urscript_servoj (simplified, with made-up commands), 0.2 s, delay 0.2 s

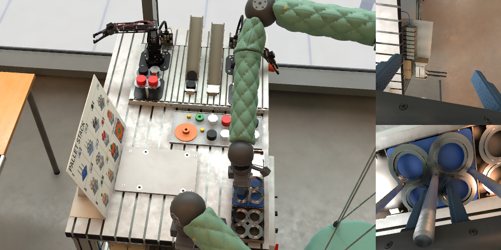R joints 88 15 -119 107 84 -63 87, 585 95 15, -9 -1 -100, -12 99 0, 26. L joints 66 71 -62 110 84 -97 37, 698 483 276, 0 0 -100, 0 100 0, 110. Torso joints 782. Base. Camera 565 1105 1601, 13 -61 -78, -98 -20 0
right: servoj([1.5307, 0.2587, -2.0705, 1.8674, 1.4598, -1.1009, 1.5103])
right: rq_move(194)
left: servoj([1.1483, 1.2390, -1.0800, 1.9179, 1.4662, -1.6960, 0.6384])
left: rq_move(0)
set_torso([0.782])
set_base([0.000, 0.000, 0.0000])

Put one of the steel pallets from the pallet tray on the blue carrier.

right: servoj([1.5239, 0.2545, -2.0791, 1.8591, 1.4517, -1.0905, 1.5106])
right: rq_move(254)
set_base([0.000, 0.000, 0.0003])
